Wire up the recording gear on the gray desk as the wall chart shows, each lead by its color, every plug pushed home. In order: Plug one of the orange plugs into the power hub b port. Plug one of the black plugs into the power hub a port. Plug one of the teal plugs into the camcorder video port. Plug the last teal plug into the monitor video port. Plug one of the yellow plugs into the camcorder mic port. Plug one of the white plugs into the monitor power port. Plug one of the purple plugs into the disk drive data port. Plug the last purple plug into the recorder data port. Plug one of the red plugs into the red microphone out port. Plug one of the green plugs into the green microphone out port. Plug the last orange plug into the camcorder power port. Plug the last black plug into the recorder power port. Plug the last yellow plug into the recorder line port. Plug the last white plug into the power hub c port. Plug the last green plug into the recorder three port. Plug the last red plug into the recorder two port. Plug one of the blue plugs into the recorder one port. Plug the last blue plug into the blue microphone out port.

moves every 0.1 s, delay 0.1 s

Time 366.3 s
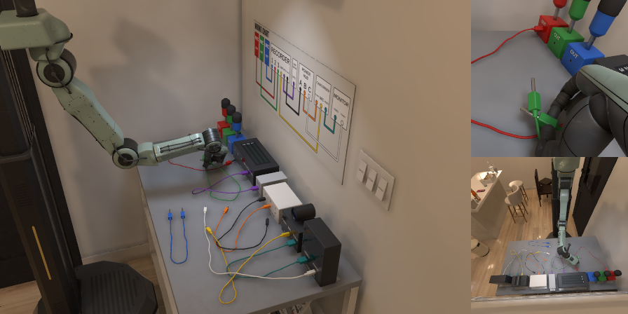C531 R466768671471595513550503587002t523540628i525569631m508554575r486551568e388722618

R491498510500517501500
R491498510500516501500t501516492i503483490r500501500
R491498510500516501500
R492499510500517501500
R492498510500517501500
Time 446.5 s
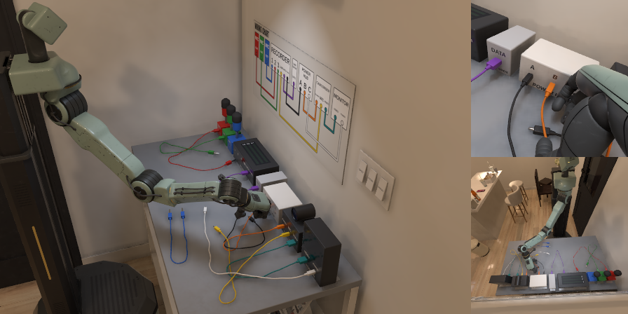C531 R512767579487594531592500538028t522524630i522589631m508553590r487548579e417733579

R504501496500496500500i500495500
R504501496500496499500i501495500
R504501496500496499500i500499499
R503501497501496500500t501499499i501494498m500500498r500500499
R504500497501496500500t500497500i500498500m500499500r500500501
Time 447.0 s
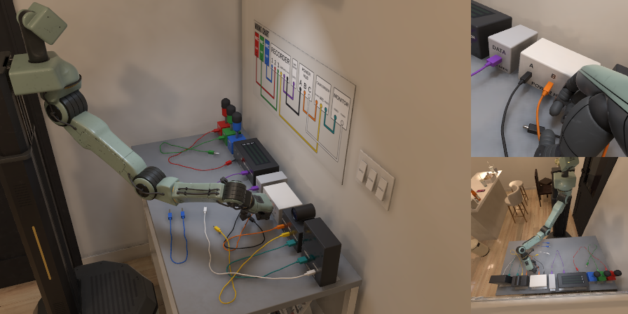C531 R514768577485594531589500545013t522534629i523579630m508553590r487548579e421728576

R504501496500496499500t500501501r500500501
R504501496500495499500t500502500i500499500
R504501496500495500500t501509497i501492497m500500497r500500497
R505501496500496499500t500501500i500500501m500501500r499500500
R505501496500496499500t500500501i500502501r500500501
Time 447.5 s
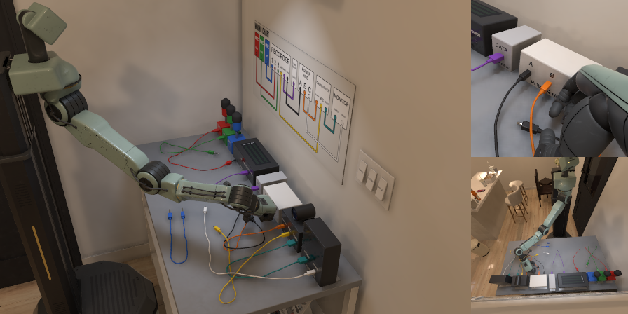C531 R516768575483594530585499552011t522535629i524576630m508552590r487548580e425719573

R503502497500496500500
R502503498
R501505499500499499500
R501505500
R500505500
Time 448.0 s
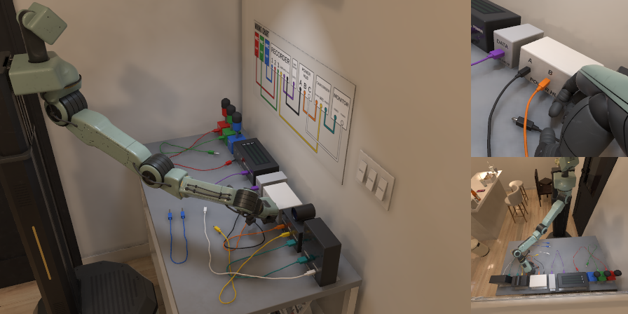C531 R518770574482594530582498557010t522536629i524576630m508553590r487549580e429711571

R500505500
R500506500
R500506500
R500505500
R500505500
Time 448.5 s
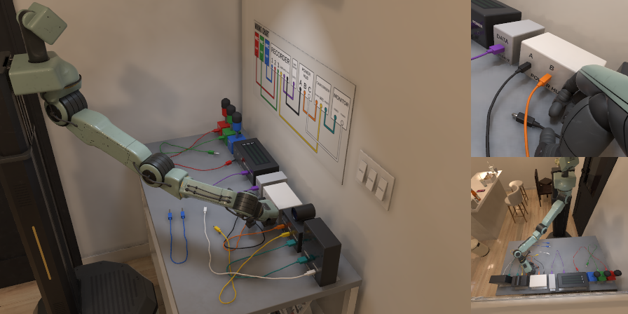C531 R518773573482594530582497557010t522536629i524576630m508553590r487549580e429710571

R500505500
R500506500
R500504500
R500502500
hold
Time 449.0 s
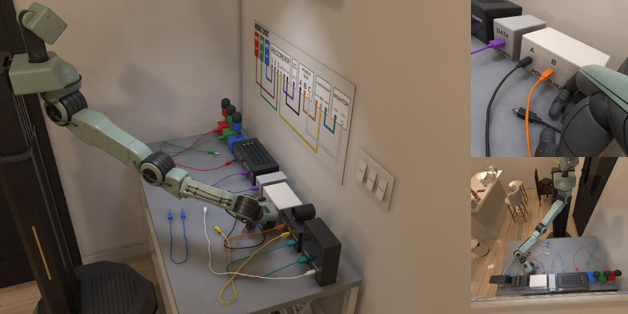C531 R518776573482594530582497558010t522536629i524576630m508553590r487549580e430709571

hold
hold
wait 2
R499499502
R498500504
R497501505
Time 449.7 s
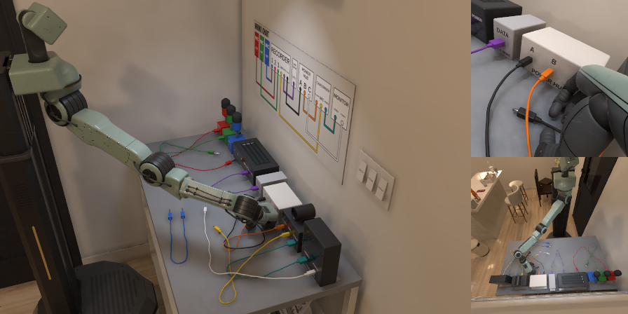C531 R518776574482594530582497557010t522536629i524576630m508553590r487549580e430710571

R496500505499501500500
R496499504
R496500505
R497500505
R496500504
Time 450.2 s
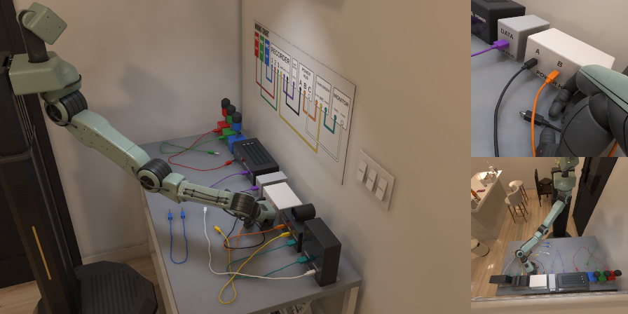C531 R516776576483594529582498557010t522536629i524576630m508553590r487549580e426718574

R496500504
R496500505500501500500
R496500505
R497500504
R498499504
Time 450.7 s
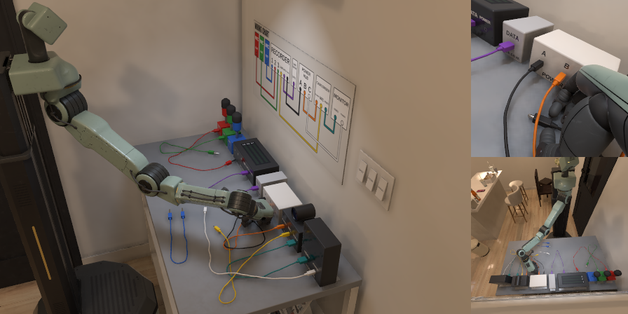C531 R514776579483594529583498556010t522536629i524576630m508553590r487549580e423724576

R498500503
R499500502
hold
hold
Rt500501500
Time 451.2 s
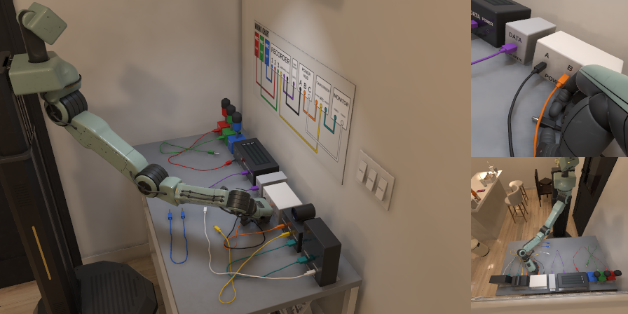C531 R513776580483594529583498556010t522536629i524576630m508553590r487549580e422726577

Rt500504500i500496500
Rt500505500i500495500
Ri500495500
Ri501495500
Ri501495500
Rt500502500i501495500
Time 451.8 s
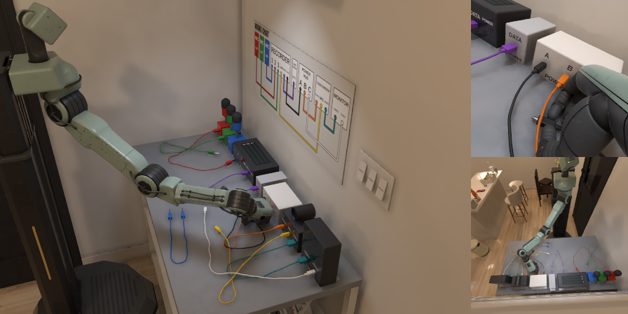C531 R513776580483594529583498556002t522541629i524571631m508553590r487549580e422725577

Rt500503498i500496498m500500499r500500499
R499501500t501511495i501490495m500500496r500500496
Rt502517491i503485491
R500501500i503484491m500500496r500500496
R500502500t502517491m500500496r500500497
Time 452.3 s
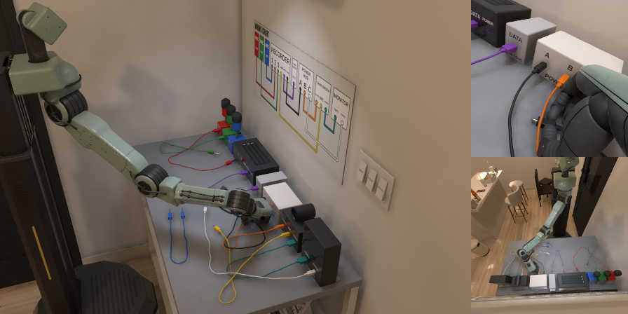C531 R513776580483594529583498556000t522542628i524568631m508553586r487549577e422726577

Rm500500496r500500497
Rm500500496r500500497
Rm500500496r500501497
hold
Ri501484490m500500497r500501497
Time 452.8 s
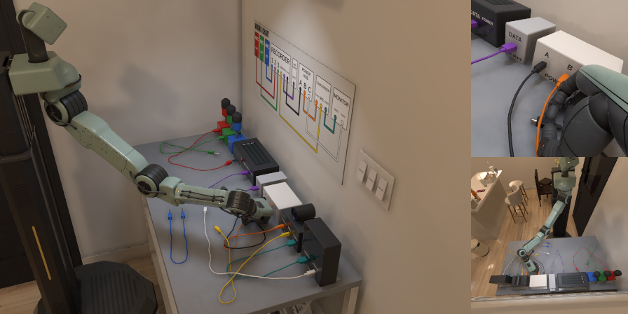C531 R513776580483594529583498556000t522542628i527567631m508553580r487549572e422726576

Rm500501497r500501497
hold
R500501500r500501498
R500501500500501501500
hold
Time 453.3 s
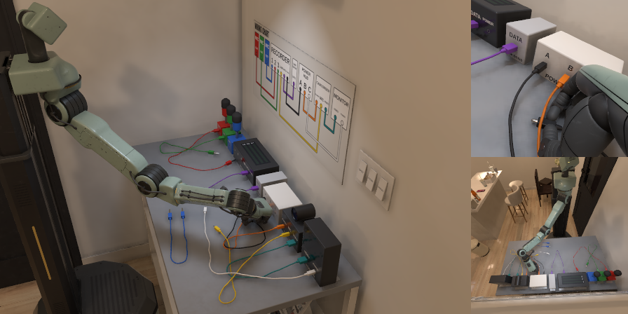C531 R513776580483594529583498556000t521542628i525568631m508554576r487551568e422726577

R500502500500500500500
hold
hold
R502502498
R503501495
R506501491
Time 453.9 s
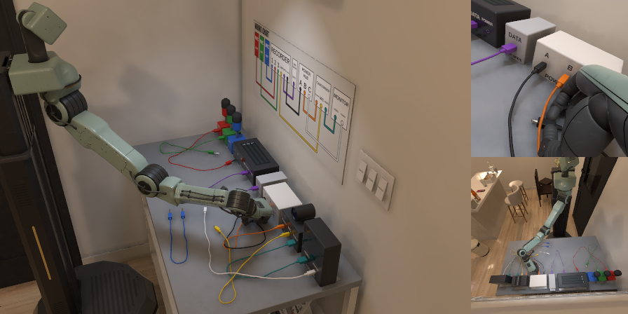C531 R513776580483594529583498556000t521542628i525568631m508554576r487551568e422725576

R509500487
R509497486500502500500
R507493487501504501500
R503487492502509501500
R498482496503513502500
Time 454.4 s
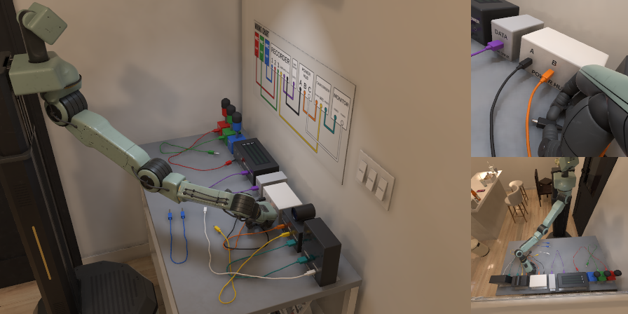C531 R517775574483594531585498553000t521542628i525568631m508554576r487551568e427716572

R494484500503514503500
R493485503503514503500
R492490509502515503500
R491493513502515503500
R490494516502514503500
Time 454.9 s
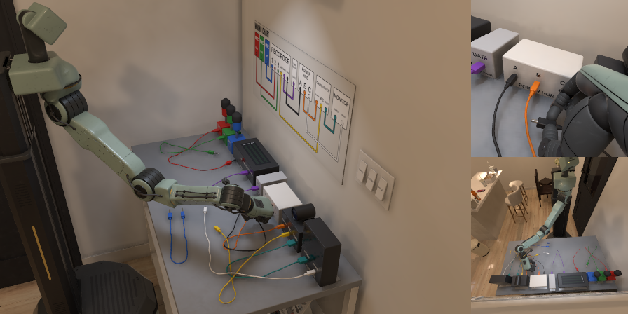C531 R515766575488591539596500528000t521542628i525568631m508554576r487551567e418730575

R490494516501514503500
R490495516501514504500
R490495516502514504500
R490495516502514503500
R490495516501514503500
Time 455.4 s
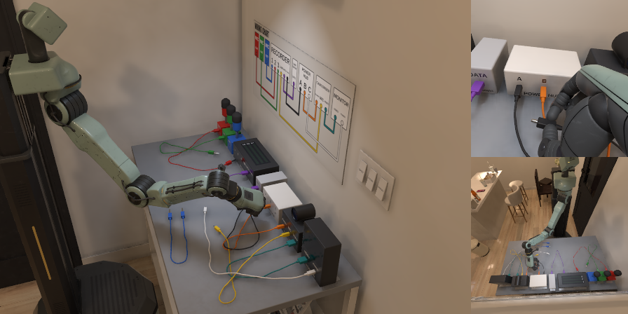C531 R510763584495590544600506500000t521542628i525568631m508554576r487551567e409743584

R490495516501515503500
R491496517501515503500
R493498518502514504500
R494499520502514504500
R495500521501514503500
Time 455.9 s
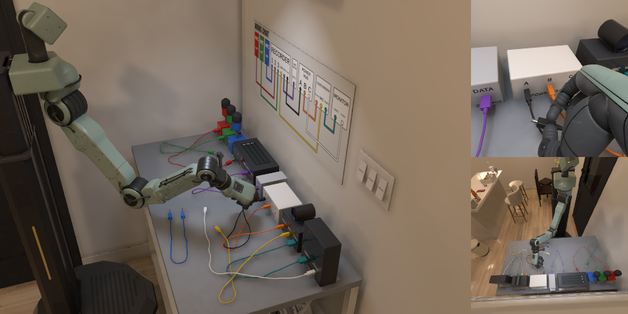C531 R506760592503589546596511474000t521542628i525568631m508554576r487551567e402750592

R495501521501514503500
R495501521502514504500
R495501521502514504500
R494501521501514503500
R494500521501514503500
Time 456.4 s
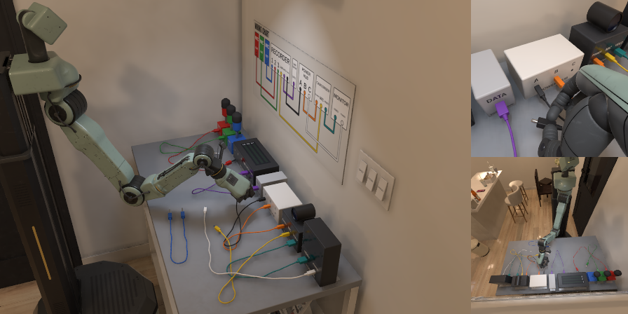C531 R503761605511587548582519447000t521542628i525568631m508554576r487551567e398754601

R495500521502514504500
R495501521502514504500
R496501521501514503500
R496501521501514504500
R497501522501514505500
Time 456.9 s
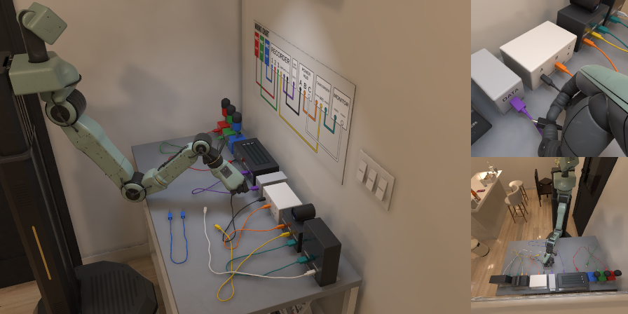C531 R500761616519587546563525427000t521542628i525568631m508554576r487551567e397755610

R498502522501514505500
R499504522501513506500
R500504521500513507500
R500504521500513507500
R500504521501513506500
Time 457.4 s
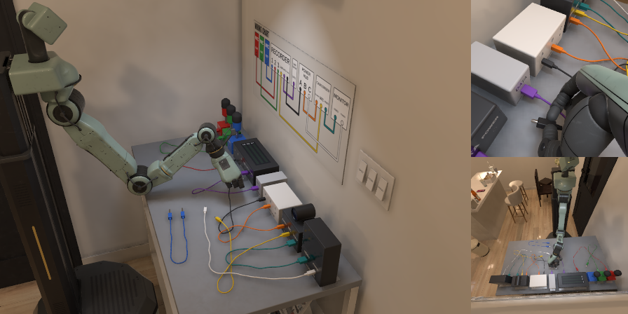C531 R500762627522588543541531414000t521542628i525568631m508554576r487551567e401752618

R501505520501512506500
R503507517500510505500
R506509512500506503500
R508510507
R507508503
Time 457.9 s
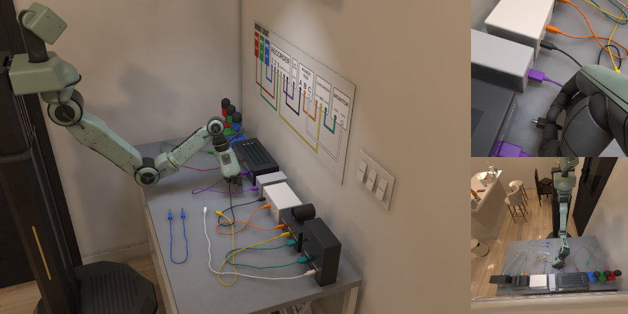C531 R501766638522590538517535408000t521542628i525568631m508554576r487551567e406747625

R504505501
hold
hold
R500500500
hold
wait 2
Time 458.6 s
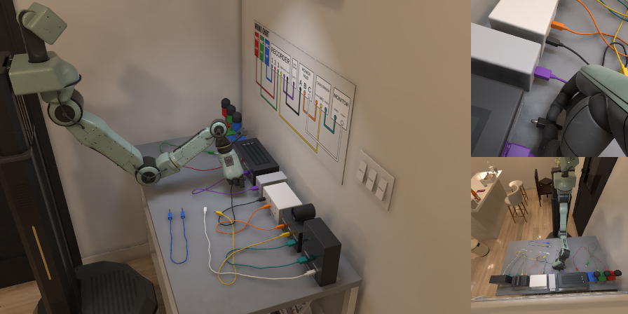C531 R503769638522590538517535408000t521542628i525568631m508554576r487551567e407747625

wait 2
R501500500
R501500501
R502499501501500499500
R502499502501501497500
R503500502501501497500
R503500502501501497500
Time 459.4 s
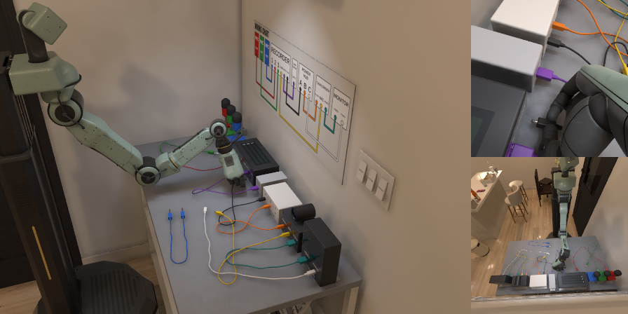C531 R504769639524589539517536408000t521542628i525568631m508554576r487551567e407747625

R504500501501501497500
R503501502501501497500
hold
R501500501501500499500
R502499501
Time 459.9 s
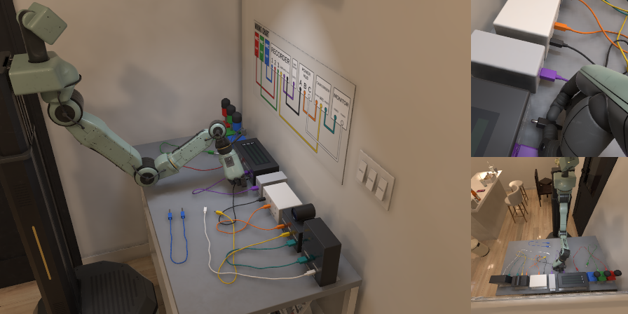C531 R506769640529587540517537409000t521542628i525568631m508554576r487551567e405748625

R502500501
R502500501
R502500501
R502499500
R502499500
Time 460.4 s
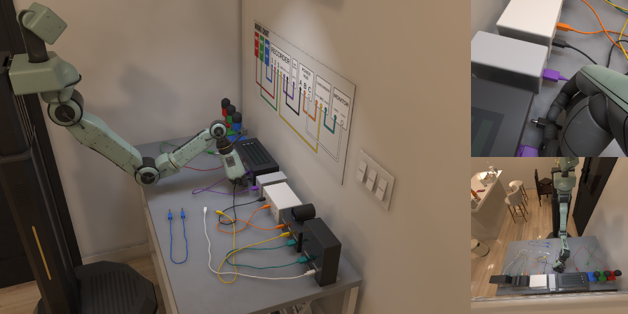C531 R507769640529587541518537409000t521542628i525568631m508554576r487551567e406748625

R502500501
hold
R502500502
hold
R503499501
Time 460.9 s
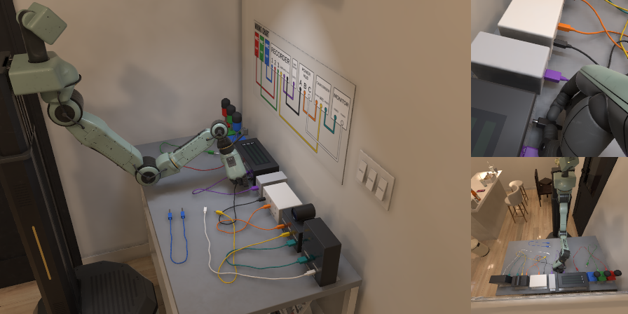C531 R508769640529587541517537409000t521542628i525568631m508554576r487551567e407747626

R500500500
hold
hold
hold
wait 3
R500499501
